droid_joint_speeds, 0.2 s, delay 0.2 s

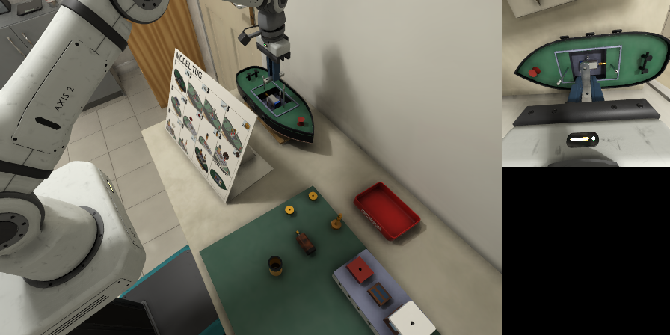R joints -13 59 59 -1 62 20, 746 156 180, -1 -2 -100, 11 99 -2, 15. Torso joints 604. Base. Camera 307 -386 675, 28 50 -82, 79 -60 -10

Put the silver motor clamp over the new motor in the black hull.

[0.00, 0.10, -0.02, 0.00, -0.08, 0.00, 0.91, 0.000, 0.000, 0.000, 0.00]
